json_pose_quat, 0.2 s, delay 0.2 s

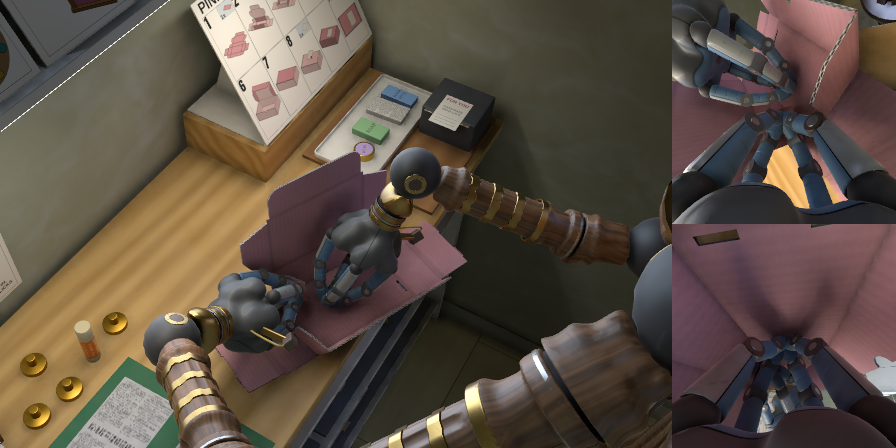R 571 33 824, 25 44 -86, -32 88 35, 0, tips 0 -6 179, 9 3 180, -2 10 181, -11 1 179. L 619 89 849, -14 -85 -50, -81 39 -43, 0, tips 0 9 180, 9 -1 180, 1 -11 180, -9 -1 180. Base. Camera 171 737 1983, 32 -56 -77, -85 -53 4
{"right": {"position": [0.571, 0.033, 0.824], "rotation": [0.160, -0.132, 0.956, 0.207], "gripper": 0.000, "thumb": [0.000, -0.006, 0.179], "index": [0.009, 0.003, 0.180], "middle": [-0.002, 0.010, 0.181], "ring": [-0.011, 0.001, 0.179]}, "left": {"position": [0.619, 0.089, 0.849], "rotation": [0.284, 0.369, -0.784, 0.410], "gripper": 0.000, "thumb": [0.000, 0.009, 0.180], "index": [0.009, -0.001, 0.180], "middle": [0.001, -0.011, 0.180], "ring": [-0.009, -0.001, 0.180]}, "base": [0.000, 0.000, 0.000]}

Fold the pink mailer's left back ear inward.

{"right": {"position": [0.571, 0.033, 0.818], "rotation": [0.158, -0.132, 0.957, 0.206], "thumb": [0.000, 0.017, 0.163], "index": [-0.027, 0.000, 0.154], "middle": [0.000, -0.026, 0.153], "ring": [0.023, 0.000, 0.154]}, "left": {"position": [0.616, 0.100, 0.863], "rotation": [0.268, 0.377, -0.791, 0.400], "thumb": [0.000, -0.017, 0.163], "index": [-0.027, 0.000, 0.153], "middle": [0.000, 0.024, 0.153], "ring": [0.027, 0.000, 0.153]}}
